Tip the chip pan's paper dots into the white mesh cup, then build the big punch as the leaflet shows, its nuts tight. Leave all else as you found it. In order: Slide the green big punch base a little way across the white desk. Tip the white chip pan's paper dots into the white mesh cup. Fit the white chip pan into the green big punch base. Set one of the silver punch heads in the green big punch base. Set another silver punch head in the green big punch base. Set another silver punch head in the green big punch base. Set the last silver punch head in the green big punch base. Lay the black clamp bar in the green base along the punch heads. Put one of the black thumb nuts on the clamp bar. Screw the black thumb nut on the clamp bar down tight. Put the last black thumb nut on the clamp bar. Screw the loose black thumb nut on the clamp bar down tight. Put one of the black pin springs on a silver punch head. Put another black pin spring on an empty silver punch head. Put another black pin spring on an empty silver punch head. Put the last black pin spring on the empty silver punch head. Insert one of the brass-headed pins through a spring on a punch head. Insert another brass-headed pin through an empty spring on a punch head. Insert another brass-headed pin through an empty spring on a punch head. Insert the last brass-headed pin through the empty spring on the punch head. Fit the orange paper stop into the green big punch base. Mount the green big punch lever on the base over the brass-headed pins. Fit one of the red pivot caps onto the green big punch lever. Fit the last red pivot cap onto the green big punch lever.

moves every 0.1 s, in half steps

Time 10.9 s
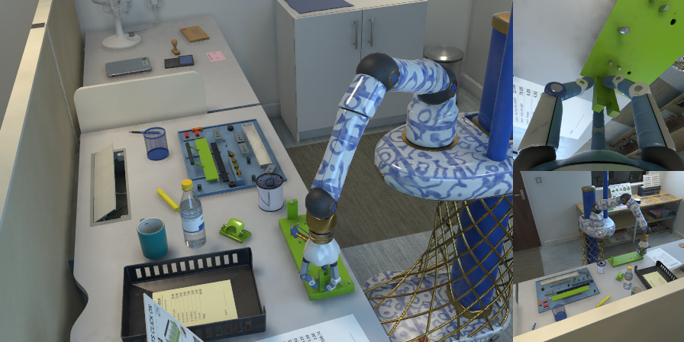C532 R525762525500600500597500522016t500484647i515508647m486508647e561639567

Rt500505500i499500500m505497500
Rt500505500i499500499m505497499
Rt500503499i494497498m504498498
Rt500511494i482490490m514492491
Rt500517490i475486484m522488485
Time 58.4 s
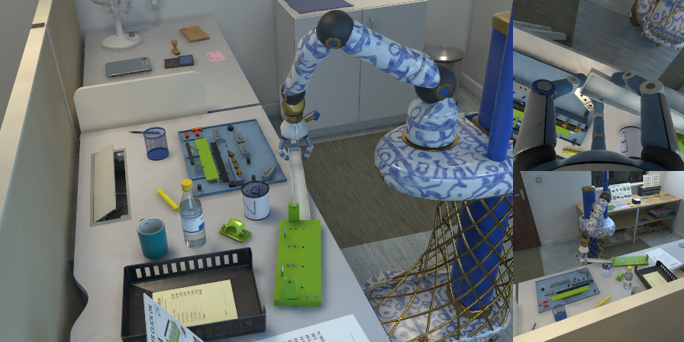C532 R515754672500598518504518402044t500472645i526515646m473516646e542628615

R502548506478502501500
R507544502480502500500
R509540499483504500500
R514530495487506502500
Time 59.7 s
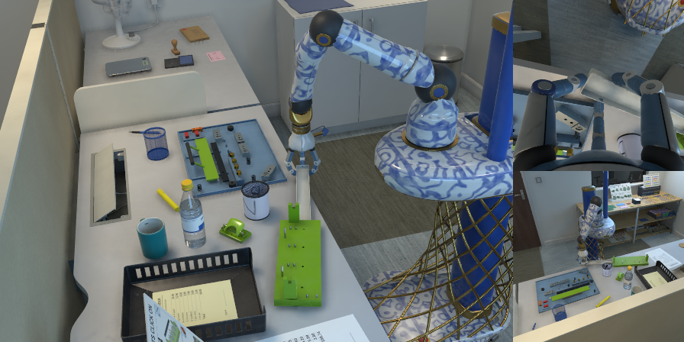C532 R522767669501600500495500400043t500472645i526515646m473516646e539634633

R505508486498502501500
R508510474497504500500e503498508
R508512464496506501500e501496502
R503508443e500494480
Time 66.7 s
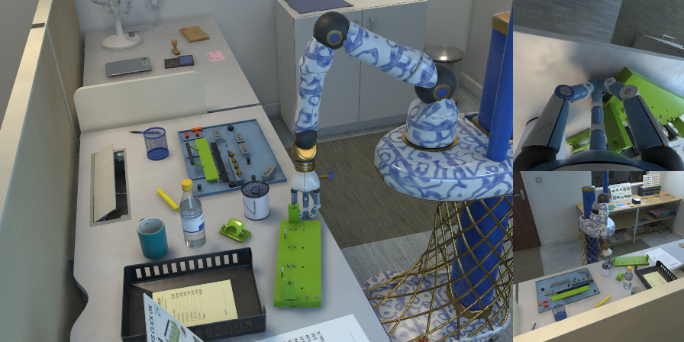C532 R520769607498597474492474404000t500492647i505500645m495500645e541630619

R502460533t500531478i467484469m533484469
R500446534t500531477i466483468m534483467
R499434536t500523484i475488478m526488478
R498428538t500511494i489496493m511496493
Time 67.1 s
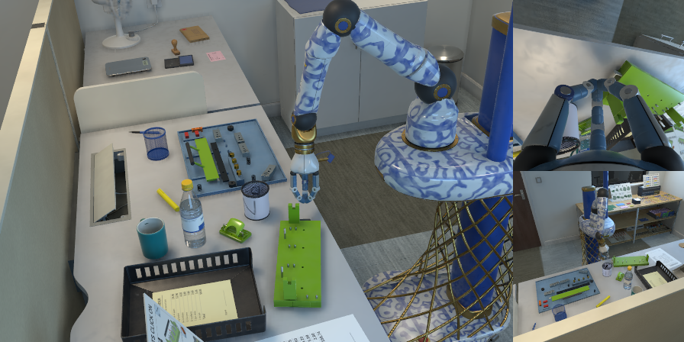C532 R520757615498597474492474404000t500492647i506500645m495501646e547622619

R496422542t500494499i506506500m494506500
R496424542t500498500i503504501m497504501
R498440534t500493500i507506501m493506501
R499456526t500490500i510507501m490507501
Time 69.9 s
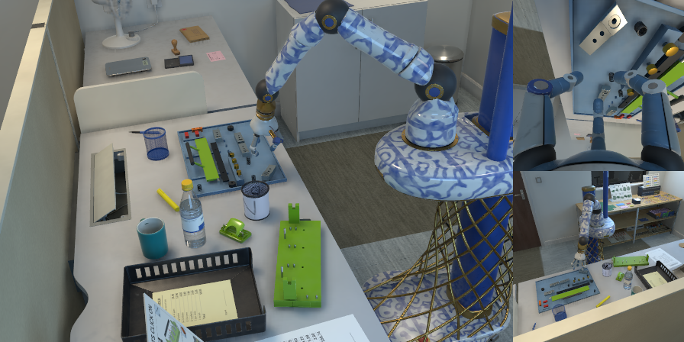C532 R489752683490596525401487510051t500466646i529517646m471517646e544629645

R523522471466538488500e497520530
R512514466467532492500e499516526
R506508468471524494500e499514523
R503504473478516496500e501510519
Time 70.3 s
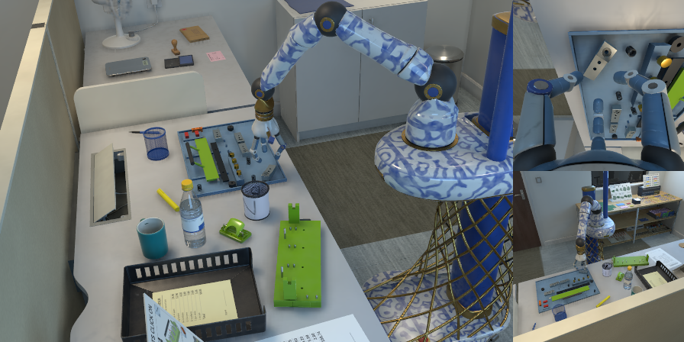C532 R492755675499600505405498532051t500466646i529517646m471517646e544633650

R500500483486510498500e502506513
R500500493492504499500e500504507
hold
R500500500500500500500
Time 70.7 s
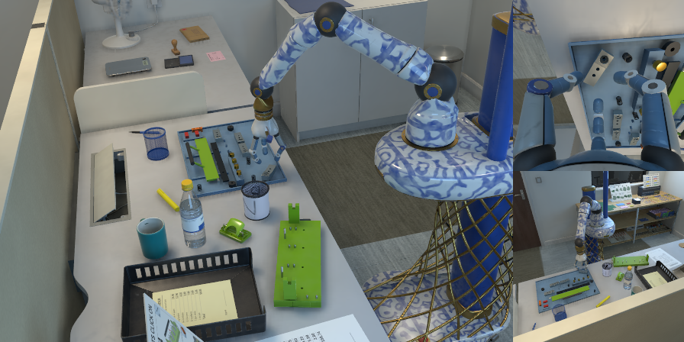C532 R492755674500600500406500535051t500466646i529517646m471517646e544634652

hold
hold
R500504500
R500512500
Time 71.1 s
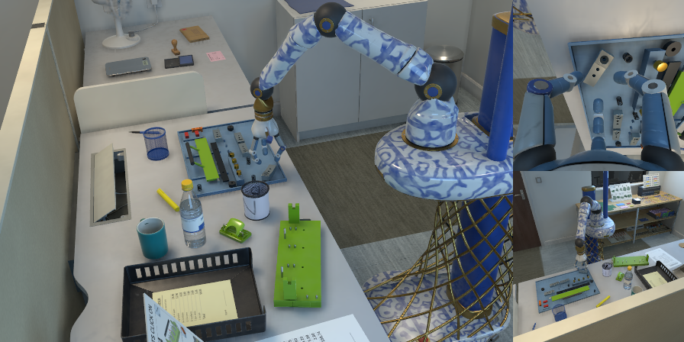C532 R492756674500600500406500535051t500466646i529517646m471517646e544634652

R500516500
R500516500
R502512499
hold
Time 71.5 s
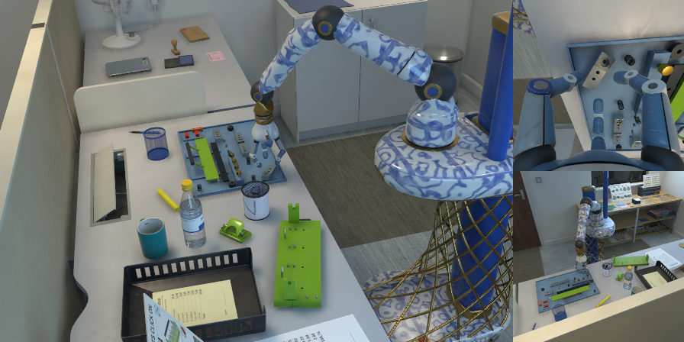C532 R492759673500600500406500535051t500466646i529517646m471517646e543636652

hold
hold
hold
R500510503t500502500i498499500m502499500
R501524504t500506499i493496498m508496498
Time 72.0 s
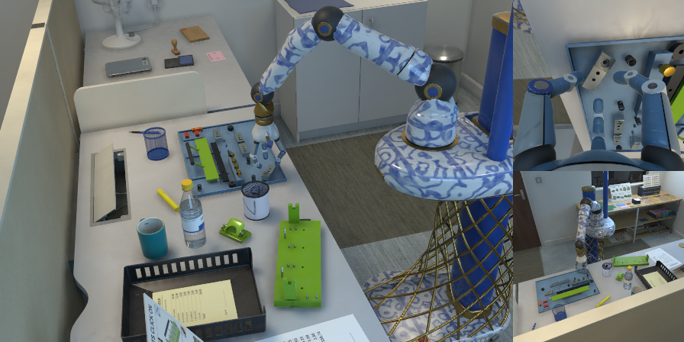C532 R492761674500600500406500535049t500467646i528516646m472516646e542637652

R501536504t500502500i499499500m502499500
R500542503t500507498i491495497m509495497
R500534503t500499501i502501501m498501501
R501522502i502501501
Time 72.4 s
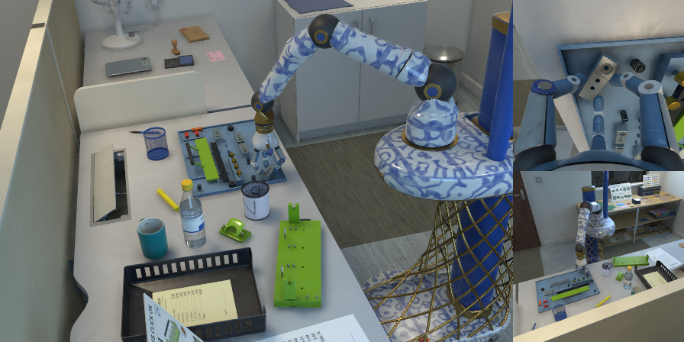C532 R492768674500600500406500535040t500471646i524514645m477514645e540643654

R502510499t500497501m495503502
hold
R500500500
hold
Rt500503500i498499500m503498500
Rt500505500i496498500m505497500
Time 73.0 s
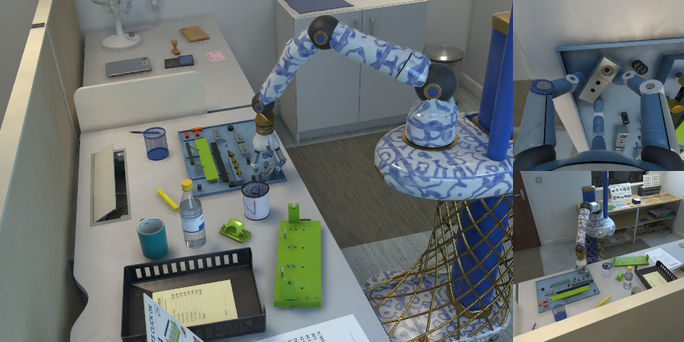C532 R492769674500600500406500535045t500470647i526515646m473515647e540644654

Rt500505500
Rt500505500i496498500m505497500
Rt500502500i496497500m501500500
Rt500499500i496497500
Rt500499500i496497500
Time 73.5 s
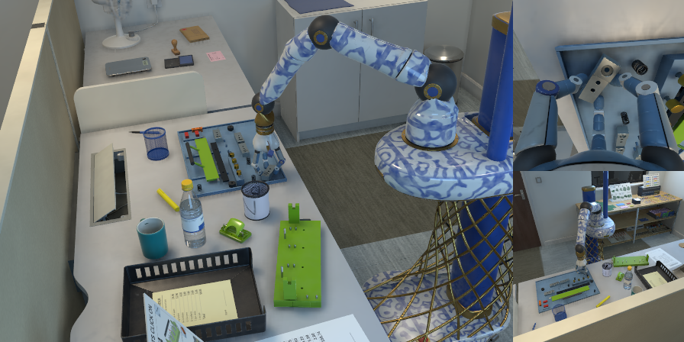C532 R492769674500600500406500535036t500474647i522513647m477514647e540644654

Ri495496500
Rt500504499i497498499m504497499
Rt500508498i494496497m508494497
Rt500511496i491493495m511493495
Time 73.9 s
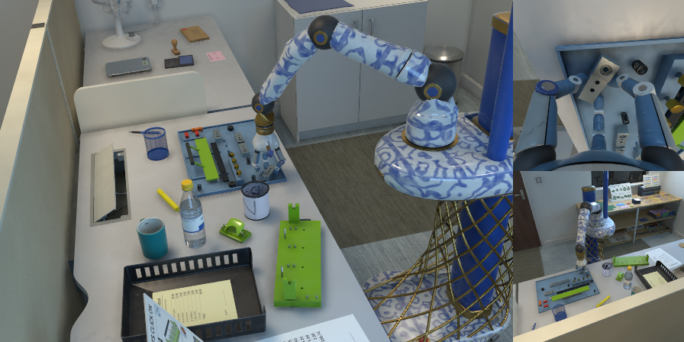C532 R492769674500600500406500535032t500474647i518512647m480513647e540644654

Ri492493495
Rt500512496i493492496m507493497
Rt500511496m504493498
Ri495492497m503493498
R500496500i496491497m502492498
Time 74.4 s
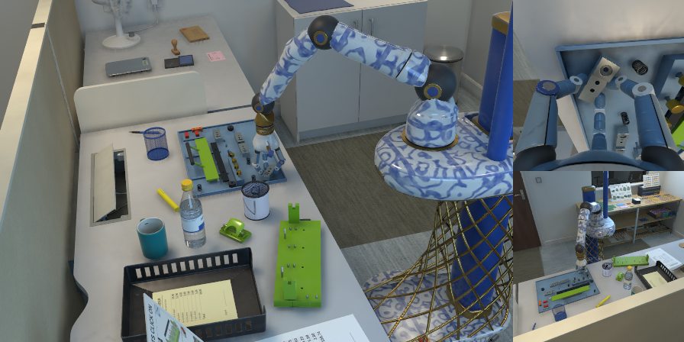C532 R492769674500600500406500535026t500475647i515511645m485512645e540644654

R500488500
R500476500
R500464500
R500460500i497491497m502492498
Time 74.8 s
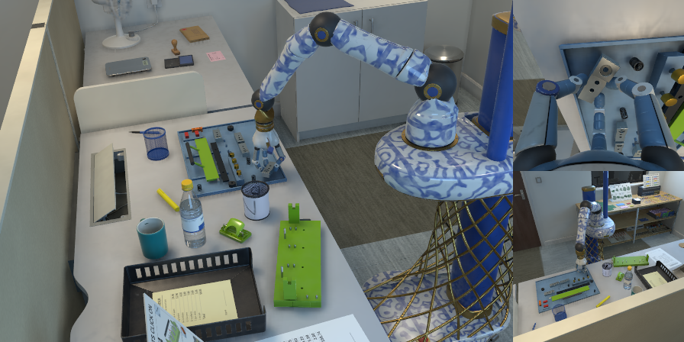C532 R492766674500600500406500535026t500474647i515511645m484511645e541640653

R500472500
R500488500i498490497m501492498
hold
hold
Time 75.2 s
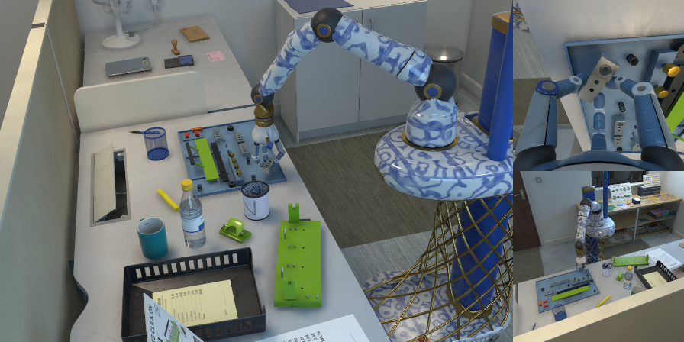C532 R492761674500600500406500535027t500474647i515510645m484511645e542638653

R501482492500498500500
R503462483500494500500
R504436468499488498500i498491498m500492499
R503422450499482498500
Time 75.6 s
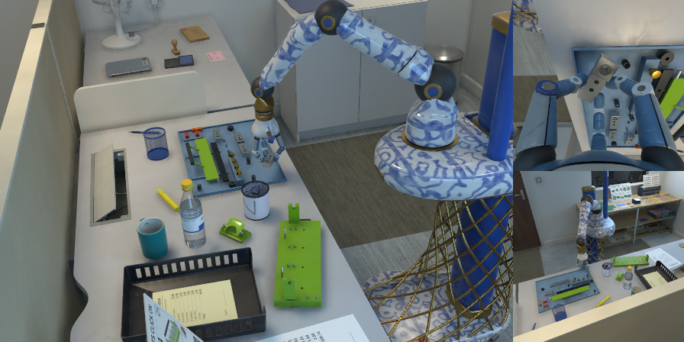C532 R492752669500600500404500529027t500473647i515510646m484510645e544632650

R505434429500474500500
R508458410500468500500
R509478394499462498500t500512496i493495496m507495496
R510492384499458498500
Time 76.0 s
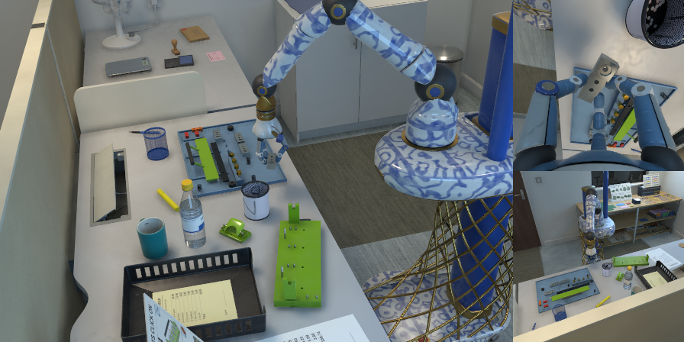C532 R494744649500600500400500504026t500474647i514511645m484511645e548622641

R509498380500456497500
R510498379500456497500
R510498379499458498500i496492497m504493497
R509498380499458498500i495493497m505494497
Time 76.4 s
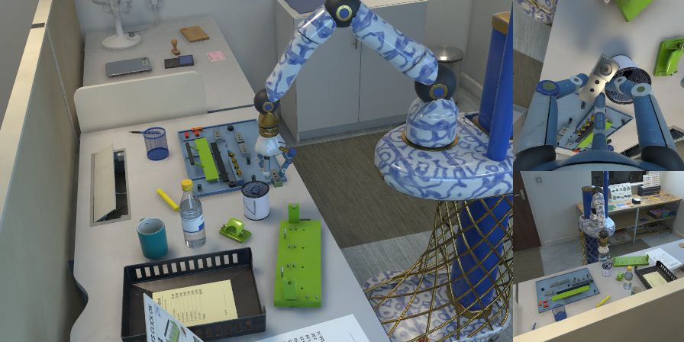C532 R496744623501600501404501473024t500474647i513511645m486511644e548619629

R510498381499456498500
R510498381499456498500
R510498381499458498500
R509500380499458498500
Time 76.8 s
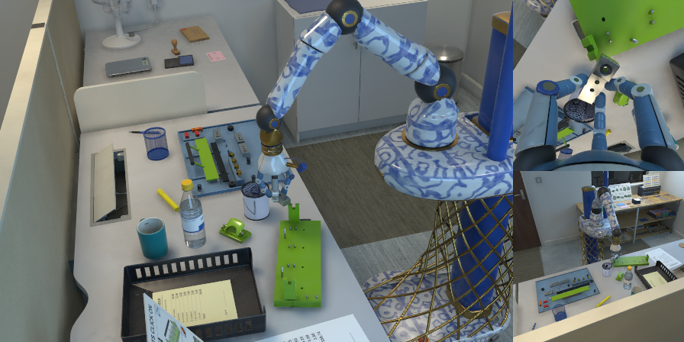C532 R498744597501600501418502443024t500474647i513511645m486511644e548620617

R510500381500456500500
R510498379498456501500
R510496379498456501500
R510498379500458500500
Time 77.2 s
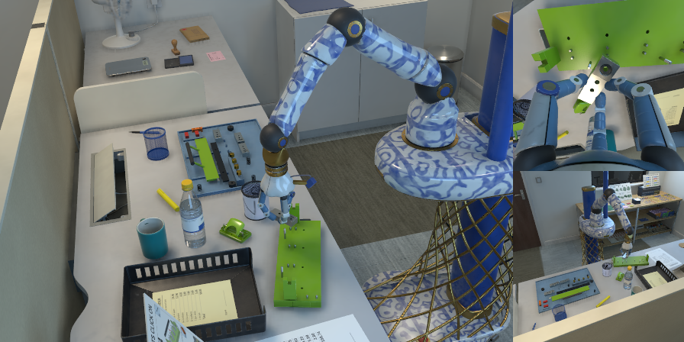C532 R500744571501600501440502420024t500474647i512511645m487511644e547624605

R509498380500458500500
R509500380500456500500
R510500381499456498500
R511504386500458500500e494548448
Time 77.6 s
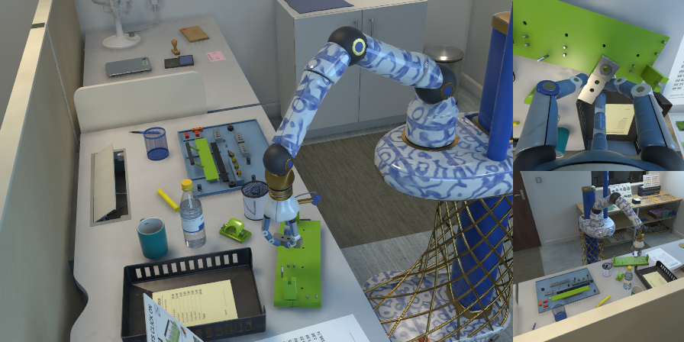C532 R502744546501600502469503405024t500474647i512511645m487511644e547631593

R510518401498466501500i496493497m503494498
R507534421498472501500
R505550442498480501500
R504560458498484501500
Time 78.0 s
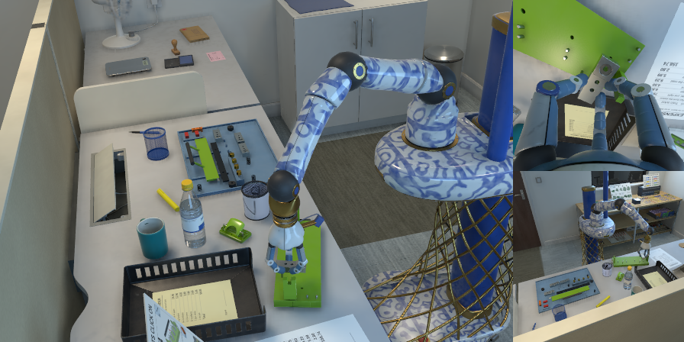C532 R504753530501600503487503401024t500474647i512511645m487511644e545643583

R503550473498490501500
R501532484498494501500
R501514494
hold
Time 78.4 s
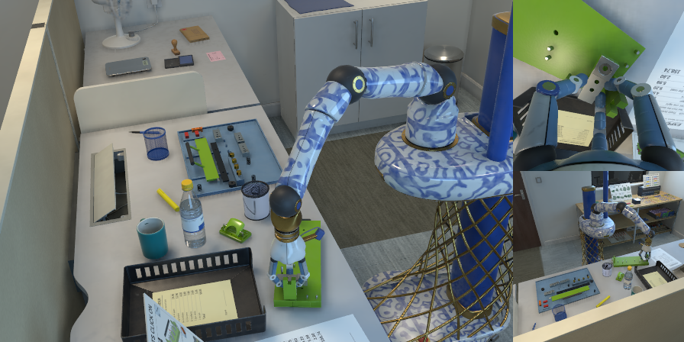C532 R504759527500600502492502400024t500474647i513511645m487511644e545651579

hold
hold
Rm502493498
hold
hold
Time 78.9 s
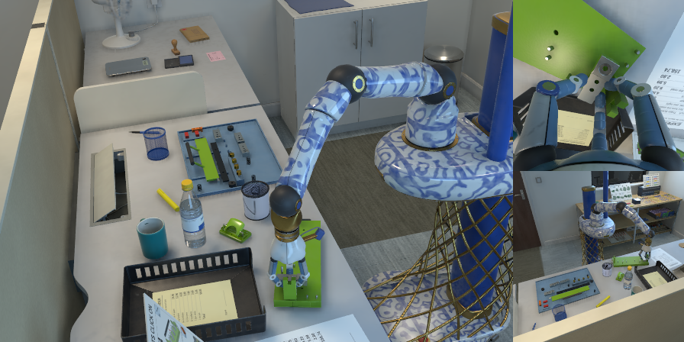C532 R504759527500600502492502400024t500474647i513511645m487511644e545650579

R497504500502502496500
R494508499504504492500
R494508499502504493500
R497508500
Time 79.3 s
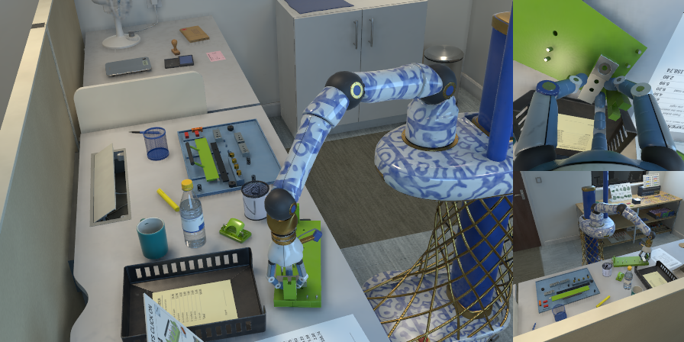C532 R504761527504600503490504401023t500473647i513510645m487511644e544654579

R497510500
R497514500
R499516498i495495497m500493498
R499514498500500500500
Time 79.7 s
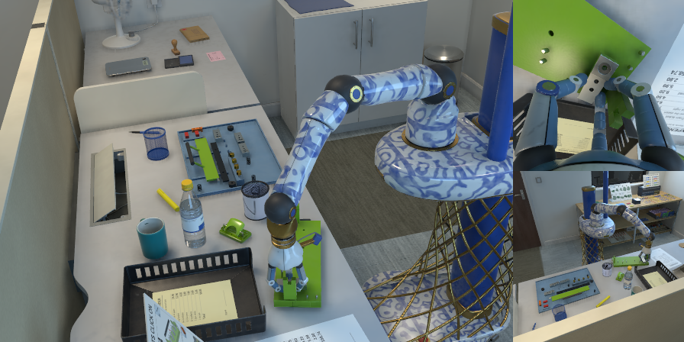C532 R504764527504600503490504401023t500473647i513510645m487511644e543657579

R499508498
hold
hold
R497506500502502499500t500506498i498498499m500497500
Rt500501500i500500501m500500501
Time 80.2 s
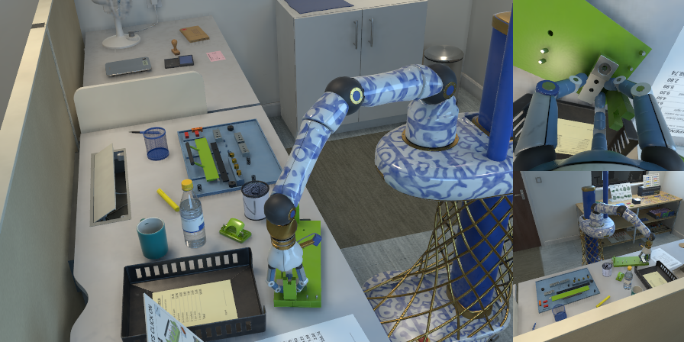C532 R503764527505600504490504401024t500473648i514509645m487511644e543658578

Rt500499500i501501500m499500500
R500506500500500500500t500499500i501501500m498501500
Rt500499500i502502500m497501500
Rt500498499i502503500m496501500
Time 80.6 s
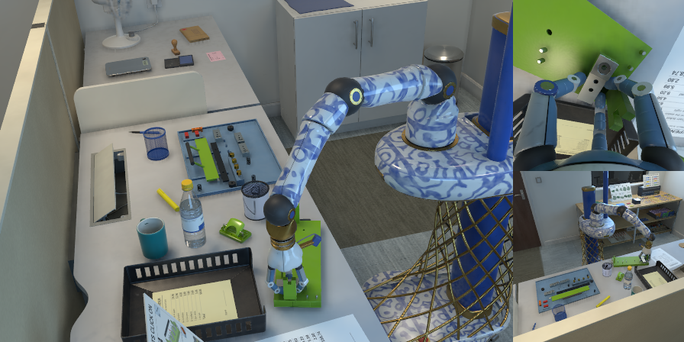C532 R503765527505600504490504401028t500470648i515509644m485512644e543658578

Rt500496499i510507501m492503501
Rt500497499i512508502m491503502
R500500500t500500499i513508503m492502502
Rt500503500i510506502
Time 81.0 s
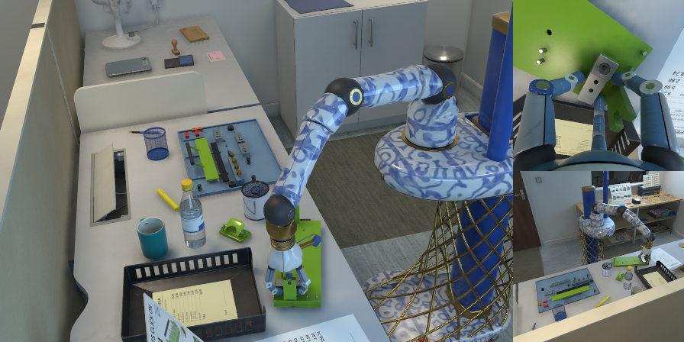C532 R503765527505600504490504401044t500468647i527516646m477514645e543658578

R500496500m495501502
R500492500i501500500
R501480502i497498500m497501501
R501466502i495497500m500501500
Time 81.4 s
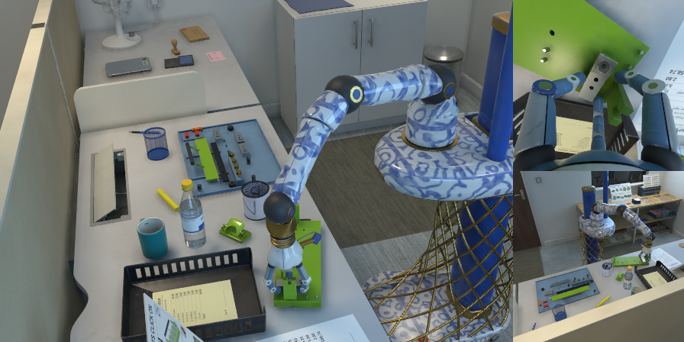C532 R503762527505600504490504401046t500470647i529517647m473515647e543657578

R500466500
Rm501500500
hold
hold
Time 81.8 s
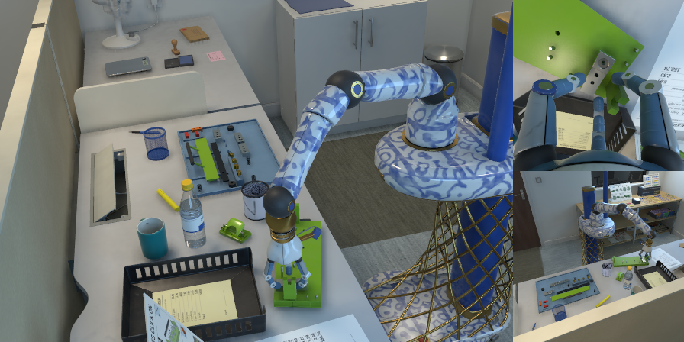C532 R503759527505600504490504401044t500470647i526515647m474515647e544654579

R501484509500502500500t500499500i501500500m499500500
R503466520500506500500t500498500i501501500m498501500
R505448538498510501500t500497500i503502500m497502500
R510438557500514500500t500499500i501501500m499501500
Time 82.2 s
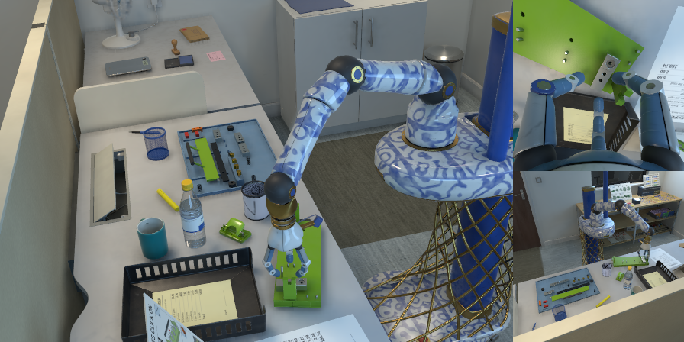C532 R504751533504600503485503401048t500468647i528516647m472516647e544646583

R514450584500520500500t500498500i502501500m498501500
R517470601500526500500
R520486612500530500500
R522494618500530500500
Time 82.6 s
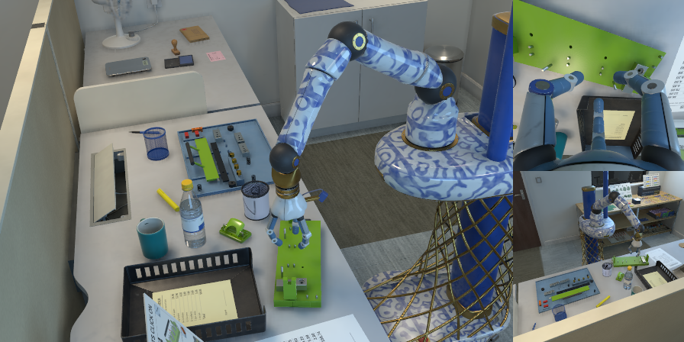C532 R508745554503600501466502406051t500466647i529517647m471517647e547629595

R522498622502530499500
R522500622502532499500
R520500619500532500500
R521498621500530500500
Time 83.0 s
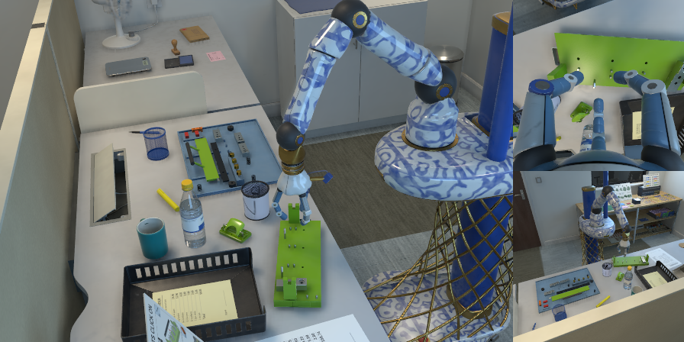C532 R512745580503600500446502416051t500466647i529517647m471517647e551619608

R521498621502530499500
R522500618502532499500
R520500619501532502500
R522498618501530502500
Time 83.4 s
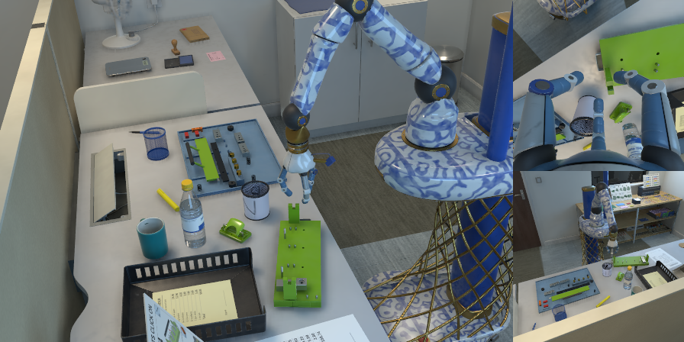C532 R517745605502600500428501431051t500466647i529517647m471517647e554613620

R522498618500530500500
R522500618500530500500
R520500616503530500500
R520500619503530500500
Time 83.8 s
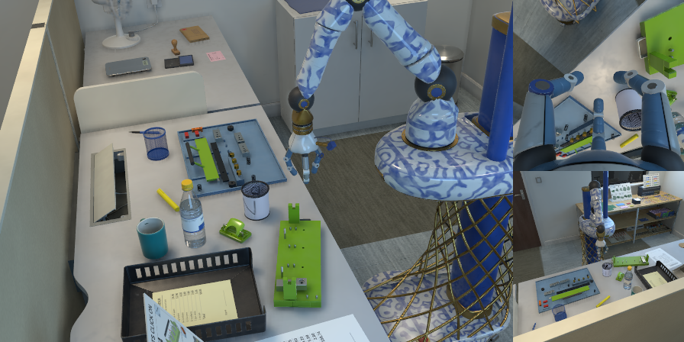C532 R521745628501600499416501446051t500466647i529517647m471517647e558610633

R522498618501530502500
R520500619501530502500
R519510607501528502500
R516522593503524500500
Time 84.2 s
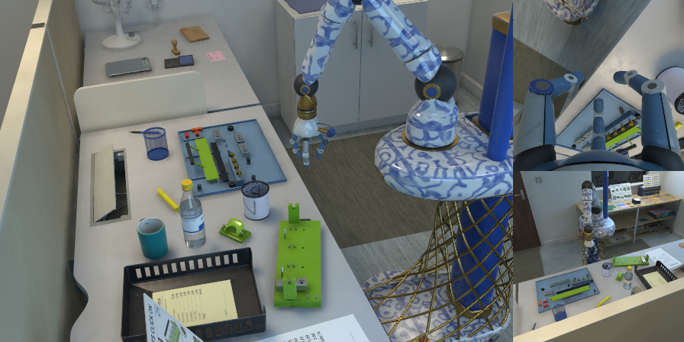C532 R525746655500600500405500468051t500466647i529517647m471517647e562611646

R513536572502520499500
R510546555500514500500
R505542534501508502500
R504530519503506500500
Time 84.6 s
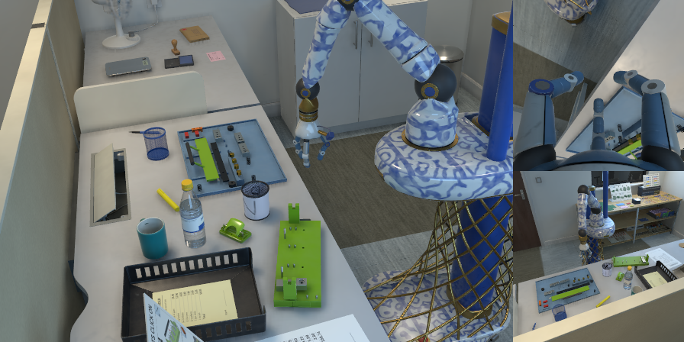C532 R527755665500600500403500477051t500466647i529517647m471517647e559617655

R501514509
hold
hold
hold
B502498500
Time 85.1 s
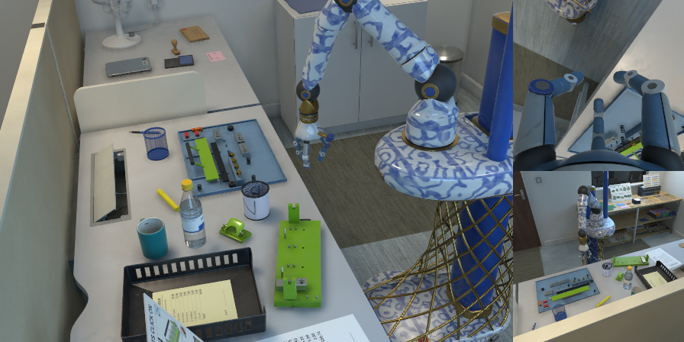C532 R527756666500600501402500478051t500466647i529517647m471517647e557618655

B507492500
B514483500
B522474500
B528466500
